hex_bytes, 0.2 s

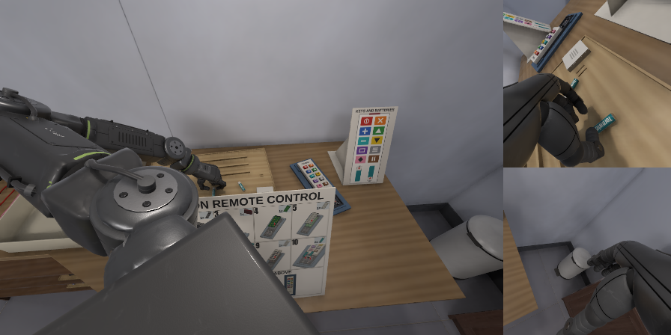R 458 219 69, 0 100 0, 80 0 60, 81, tips 13 -10 103, 18 89 104, 3 89 105, -11 90 102, -24 88 86. L -132 568 387, 0 100 0, -100 0 -5, 11, tips 14 -23 90, 14 -56 91, 5 -36 63, -8 -34 56, -17 -33 50. Base. Head 53 49. Camera 599, 0 76 65, 100 0 0

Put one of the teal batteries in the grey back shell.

7FF7FC7FE8008008000008008008008008008008008008008008008008008008008038038817E58027E4DC6800800800800800800800800800800800800800800800800800800800800
